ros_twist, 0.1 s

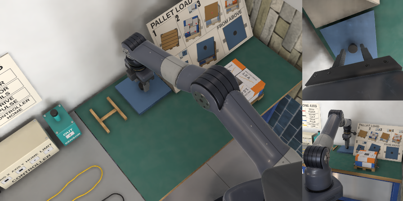R 597 379 49, 0 1 -100, -86 -51 0, 48. Camera -82 361 1108, 49 -1 -87, -14 -99 -7

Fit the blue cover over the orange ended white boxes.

twist: {linear: {x: -0.003, y: -0.005, z: -0.061}, angular: {x: 0.00, y: 0.00, z: 0.00}}
gripper: {position: 0.048}
